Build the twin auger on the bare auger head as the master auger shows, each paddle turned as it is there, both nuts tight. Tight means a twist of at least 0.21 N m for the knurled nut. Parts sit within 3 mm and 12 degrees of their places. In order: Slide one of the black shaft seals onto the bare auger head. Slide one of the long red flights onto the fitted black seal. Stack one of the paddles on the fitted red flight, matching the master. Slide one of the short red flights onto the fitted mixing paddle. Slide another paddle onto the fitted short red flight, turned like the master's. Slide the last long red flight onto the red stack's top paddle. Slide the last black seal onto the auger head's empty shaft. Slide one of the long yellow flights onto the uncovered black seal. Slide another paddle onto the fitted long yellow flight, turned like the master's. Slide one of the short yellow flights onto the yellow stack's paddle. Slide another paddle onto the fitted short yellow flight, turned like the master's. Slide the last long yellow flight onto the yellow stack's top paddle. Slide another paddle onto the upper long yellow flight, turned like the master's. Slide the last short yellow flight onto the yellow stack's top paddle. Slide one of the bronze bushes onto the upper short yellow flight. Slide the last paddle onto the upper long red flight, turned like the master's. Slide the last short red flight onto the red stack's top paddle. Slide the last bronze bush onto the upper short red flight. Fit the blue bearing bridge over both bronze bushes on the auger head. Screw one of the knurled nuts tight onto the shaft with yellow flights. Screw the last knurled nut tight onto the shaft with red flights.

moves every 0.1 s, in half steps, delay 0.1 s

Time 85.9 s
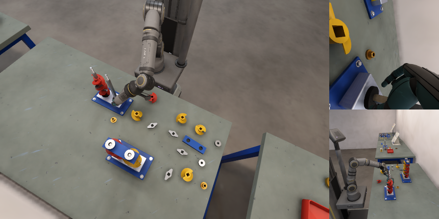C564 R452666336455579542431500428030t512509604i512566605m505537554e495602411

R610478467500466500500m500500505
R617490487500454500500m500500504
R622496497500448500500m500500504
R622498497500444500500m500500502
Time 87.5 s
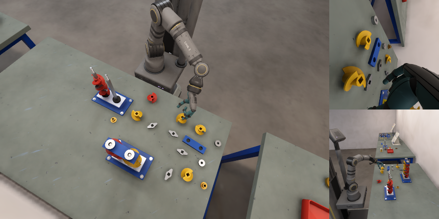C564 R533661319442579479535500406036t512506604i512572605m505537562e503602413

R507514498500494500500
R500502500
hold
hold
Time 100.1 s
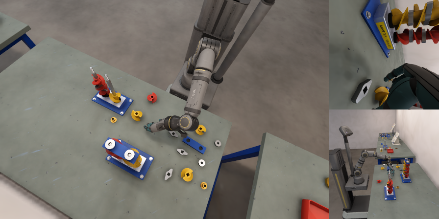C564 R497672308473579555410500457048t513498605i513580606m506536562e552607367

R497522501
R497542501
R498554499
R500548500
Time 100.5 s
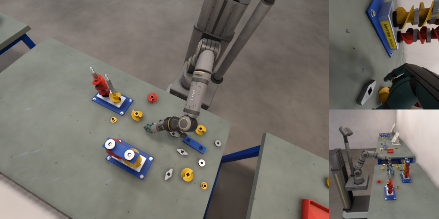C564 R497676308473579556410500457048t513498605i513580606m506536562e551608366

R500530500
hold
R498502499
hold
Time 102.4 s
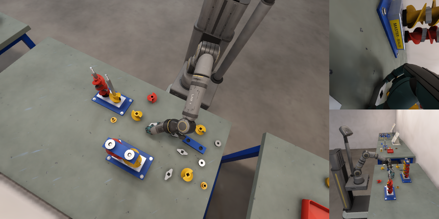C564 R497681308473579555410500457034t513507605i513571606m506536560e551609364

R490432505500492500500m500500497
R479404512500484500500t500512499
R466386518500476500500m500500497
R457378525500468500500
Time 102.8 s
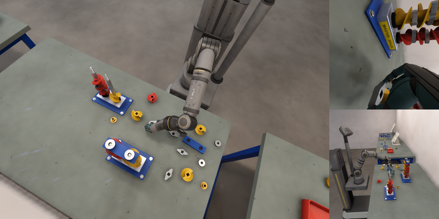C564 R495672308471579554412500453033t513507605i513571606m506536557e552607368

R449378529500462500500
R444378531500460500500m500500498
R439378533500462500500
R436380536502464501500
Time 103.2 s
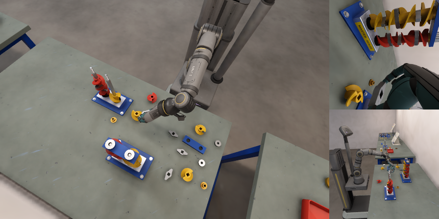C564 R486648313459579545426500433033t513507605i513571606m506536554e553601384

R428382542502468501500m500501499
R419388547500474500500
R411400557500478500500
R405414570500480500500
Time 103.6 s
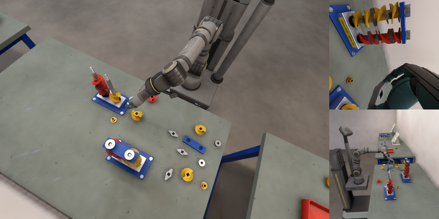C564 R472627321452579537439500420034t513507605i513571606m506537553e553600389

R401432579499480502500
R401448586499478502500
R417472576501480503500
R442498556502484501500
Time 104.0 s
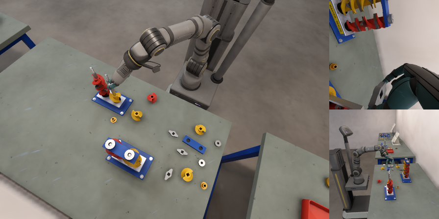C564 R457616332448579531448500414034t513507605i513571606m506537553e551601389

R468514531
R484514514500496500500
hold
hold
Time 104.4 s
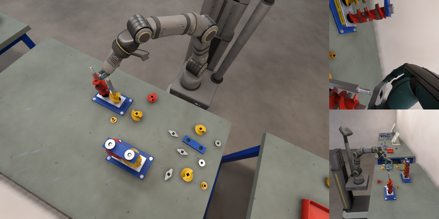C564 R449617340445579528455500411034t513507605i513571606m506537553e549601390

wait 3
R501500498
hold
R501500496
R501500498
hold
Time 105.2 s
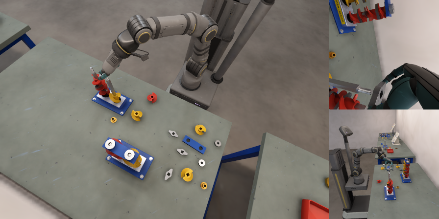C564 R450617340445579528455500411034t513507605i513571606m506537553e549601390

hold
R499502502
R499508502
R499522502
R498536499
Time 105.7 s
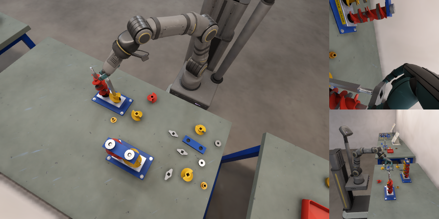C564 R450618340445579528455500411034t513507605i513571606m506537553e549601390

R498548499
R500554500
R500560500
R501566498
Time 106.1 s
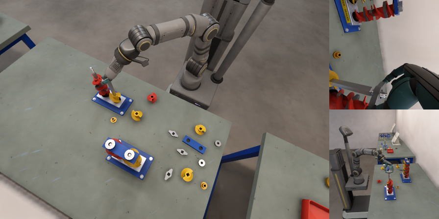C564 R449626340445579528455500411034t513507605i513571606m506537553e550600391

R499588497
R501608498
R500618500
R500612500
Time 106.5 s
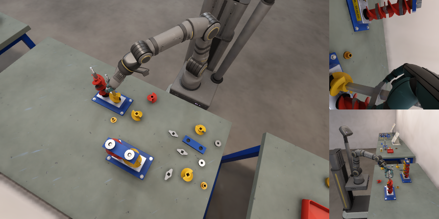C564 R449645340445579528455500411034t513507605i513571605m506537553e551600392

R500590500
R500564500
R500534500
hold
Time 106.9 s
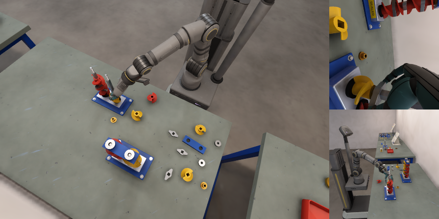C564 R449658340445579528455500411034t513507605i513571605m506537553e550600391

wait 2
Rt500506500i500494500
Rt501500500i500499500
Rt500499500i500501500
R501498498t500498500i500501500
R511482493t500498500i500502500
R526462486t500497500i500503500
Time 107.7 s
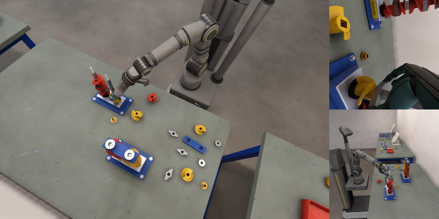C564 R449658340445579528455500411037t513506605i513573605m506537553e550600391

R556450469t500494500i500506500m500499503
R583452453m500500505
R604464435500502500500m500500505
R614478424m500500505
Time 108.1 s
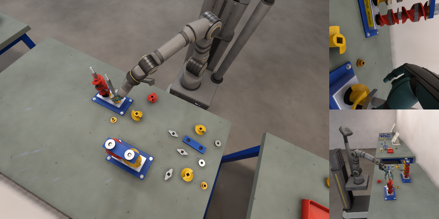C564 R460651334445579528455500411045t512500605i513579605m506537557e556600396

R619490417500504500500m500500504
R623498412m500500503
R626506416m500500502
R628510421501498498500
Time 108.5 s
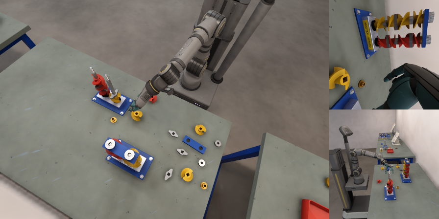C564 R479649322445578529454500411046t513499605i513579605m506537561e558599397

R632518428501496498500
R634522435501494498500
R636530447500490500500
R639532456500488500500
